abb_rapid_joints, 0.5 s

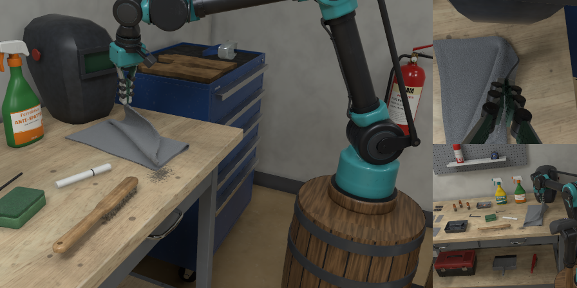R joints -24 26 103 -13 83 48, 879 196 1006, 20 -15 -97, -40 -91 6, 2. Camera 220 1133 1370, 34 -85 -41, -92 -39 5
MoveAbsJ [-23.9,25.5,102.7,-12.7,83.3,47.9], vmax, fine, tool0;
g_MoveTo 2.1;

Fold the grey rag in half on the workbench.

MoveAbsJ [-31.7,37.3,101.4,-25.0,81.5,61.2], vmax, fine, tool0;
g_MoveTo 0.0;
